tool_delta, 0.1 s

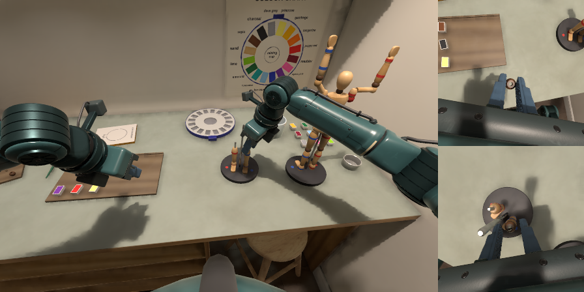R 94 398 450, -21 96 20, 68 0 74, 30. L -198 330 291, 13 87 48, 97 0 -25, 17. Base. Head 0 41. Camera 503, 0 66 75, 100 0 0

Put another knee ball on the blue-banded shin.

R500500500500500500494 L500500500500500500483 B500500500
